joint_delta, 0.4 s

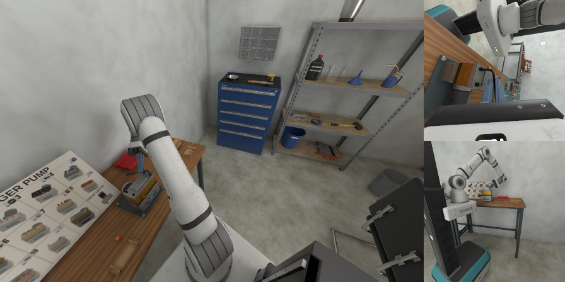R joints 13 42 88 19 109 107, 485 -27 981, -73 49 -48, -39 27 88, 4. Torso joints 455. Base. Head -51 40. Camera -23 84 1496, 48 -59 -64, -77 -63 0

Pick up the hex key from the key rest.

R500501500500501501516 B500500500
